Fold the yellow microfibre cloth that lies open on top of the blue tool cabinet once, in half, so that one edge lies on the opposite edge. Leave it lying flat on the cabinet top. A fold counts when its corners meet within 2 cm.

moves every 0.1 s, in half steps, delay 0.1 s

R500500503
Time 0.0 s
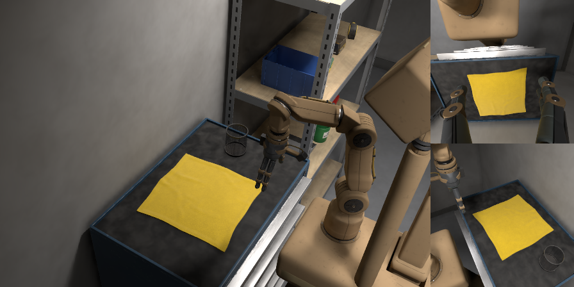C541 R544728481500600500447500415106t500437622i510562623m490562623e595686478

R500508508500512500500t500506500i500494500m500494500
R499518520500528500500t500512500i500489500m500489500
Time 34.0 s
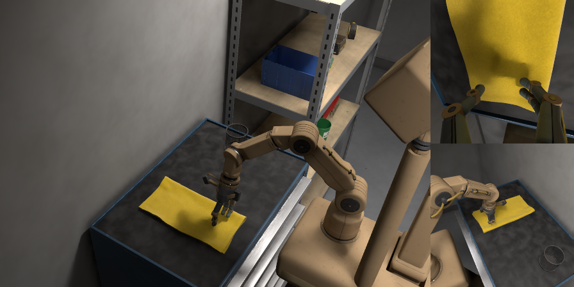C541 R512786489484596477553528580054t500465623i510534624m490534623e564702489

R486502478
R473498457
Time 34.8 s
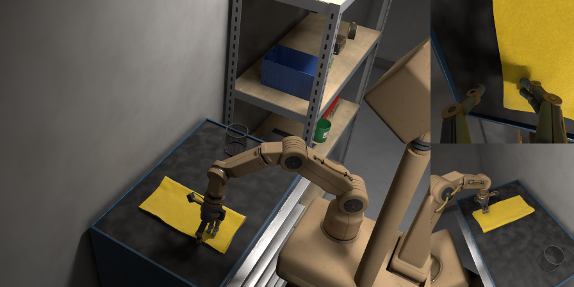C541 R499787470485596478554527580054t500465623i510534624m490534623e557709481

R471490459
R484476476
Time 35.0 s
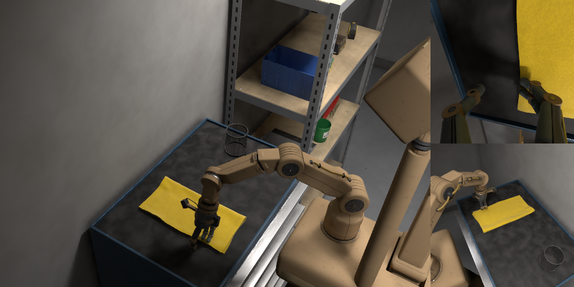C541 R495787464485596478554527580054t500465623i510534624m490534623e554712478

R492470491
R496474496
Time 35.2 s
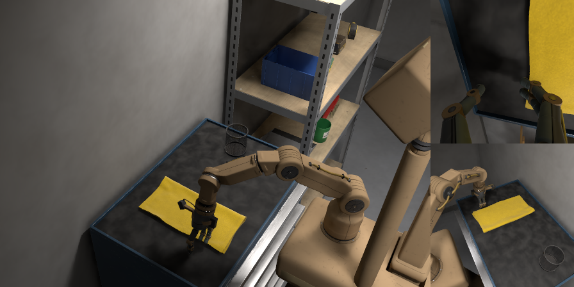C541 R494783462485596478554527580054t500465623i510534624m490534623e554713476

R499484499
hold
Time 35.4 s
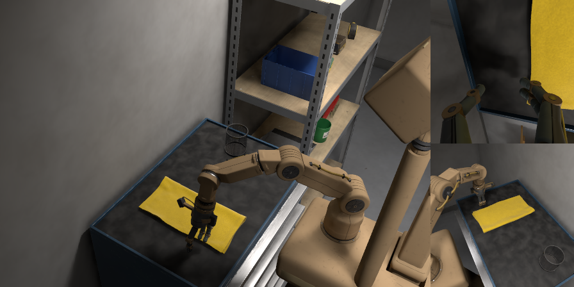C541 R493781461485596477553527580054t500465623i510534624m490534623e554713476

hold
R503498503
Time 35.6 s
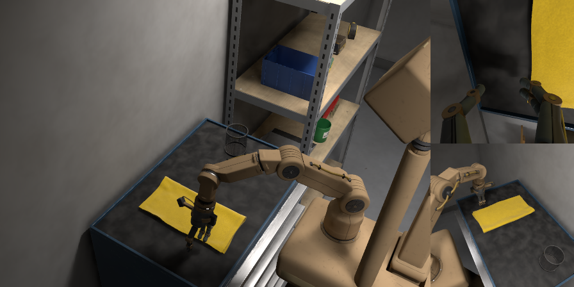C541 R493781461485596477553527580054t500465623i510534624m490534623e554713476

R512484511503500497500
R524466521506500495500
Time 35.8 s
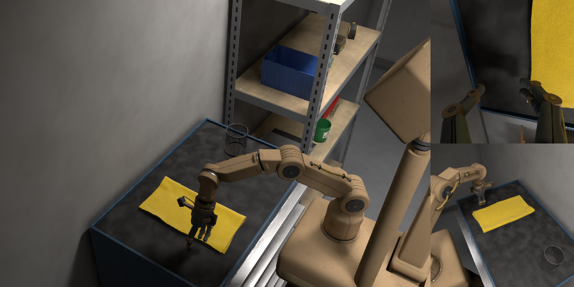C541 R494780461485596478553527580054t500465623i510534624m490534623e554712476

R538448533510500493500
R549436539513500491500
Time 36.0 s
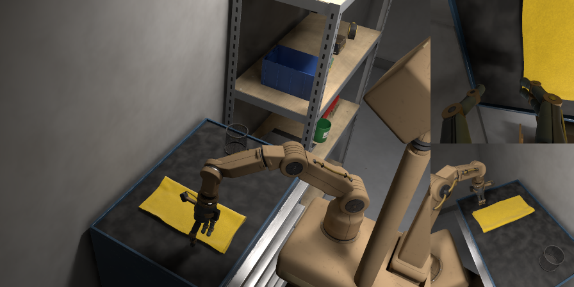C541 R497776464487597480554524581054t500465623i510534624m490534623e556710476

R553432541516500488500
R550434541516500488500
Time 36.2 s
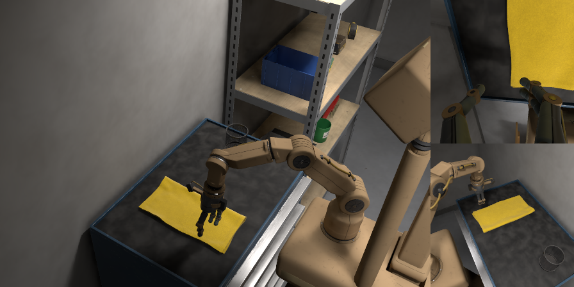C541 R502768468490598485555518582054t500465623i510534624m490534623e560704477

R542444535512500489500
R531458526509500492500
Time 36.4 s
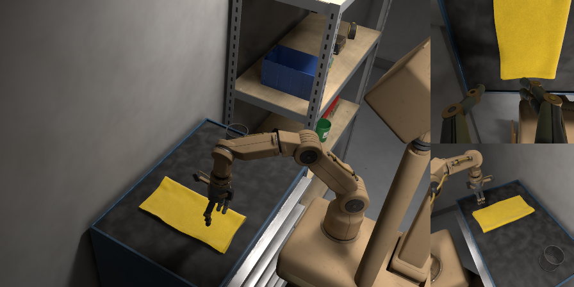C541 R508761472493599491555511583054t500465623i510534624m490534623e564701477

R518478517
hold
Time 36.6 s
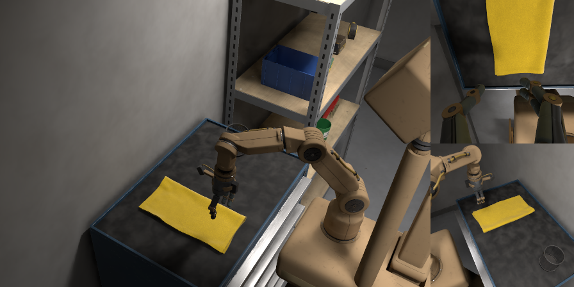C541 R510757475495600494556508583054t500465623i510534624m490534623e566699478

hold
hold
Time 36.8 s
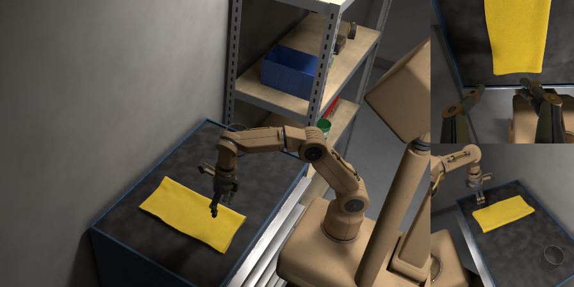C541 R511757475496600494556508583054t500465623i510534624m490534623e567698478

hold
hold
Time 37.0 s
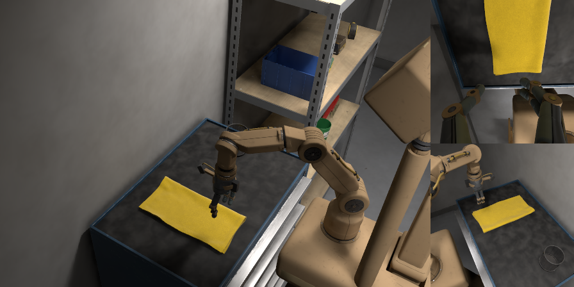C541 R511757475496600494556507583054t500465623i510534624m490534623e567698478

hold
hold
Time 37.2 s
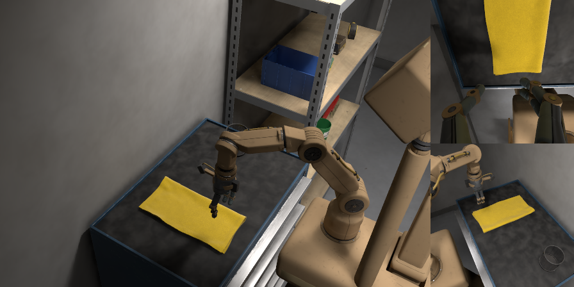C541 R511757475496600494556507583054t500465623i510534624m490534623e566698478

hold
hold
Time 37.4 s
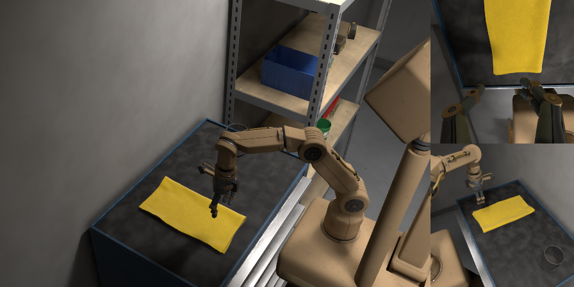C541 R511757475496600494556507583054t500465623i510534624m490534623e566698478

hold
hold
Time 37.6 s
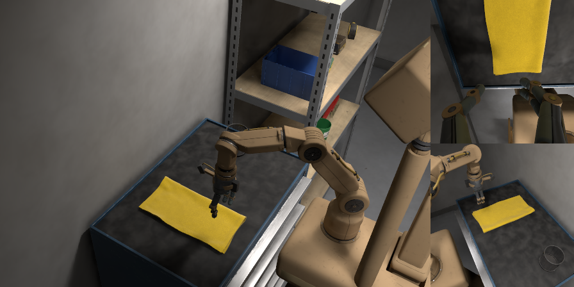C541 R511757475496600494556507583054t500465623i510534624m490534623e566698478

done
